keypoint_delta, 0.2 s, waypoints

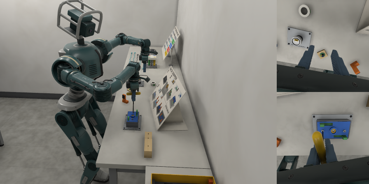R -20 695 1291, -1 100 0, 17 0 -99, 13. L 60 673 1731, 0 100 0, -4 0 -100, 42. Base. Camera 851, 1 45 89, 100 -2 0

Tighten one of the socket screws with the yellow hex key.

R500500500498500486502500514 L500500500 B500500500
